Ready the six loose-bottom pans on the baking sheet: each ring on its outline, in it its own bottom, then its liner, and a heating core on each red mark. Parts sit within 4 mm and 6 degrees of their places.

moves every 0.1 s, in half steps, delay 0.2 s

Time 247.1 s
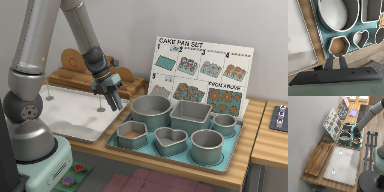C529 R473691571535592481579460453018e437561533

R493484558506532506500
R492486557506532506500e523514517
R490484555507532507500
R492482557507532507500
R493482558507532504500
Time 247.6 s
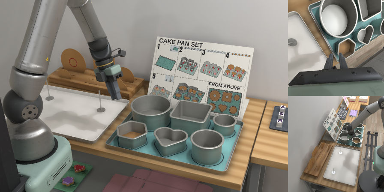C529 R471687585525594477564466431018e442565538

R495486559507534504500
R495490559509534506500
R492494559507532504500
R495494559508532503500
R496494561510532501500
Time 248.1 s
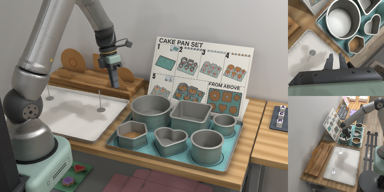C529 R469683602513597478540475412018e445569546

R496494558508532503500
R493494558508532503500
R496494558508534500500e510518524
R496496561510534499500
R497500562511532500500
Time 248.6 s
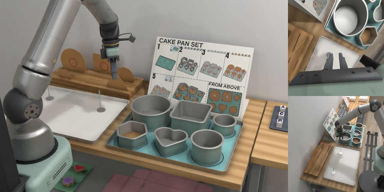C529 R468681618504598483510483402018e447574553

R496502561510532501500
R499502561508532500500
R499504564510532499500
R497506565510532499500
R497510565508530500500
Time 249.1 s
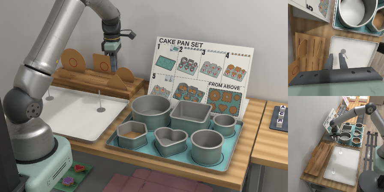C529 R467681635500600491479491403018e447581562

R497524559507524499500
R499536550504516499500
R500540534503508500500
R500540520
R500536511e510522513
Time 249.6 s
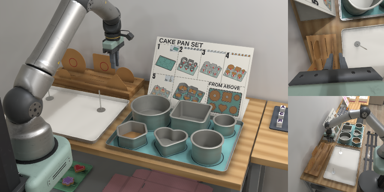C529 R466687651499600496457497410018e447590573

R500532508501500499500
R501528504
R497524500
R499522499
R500518497
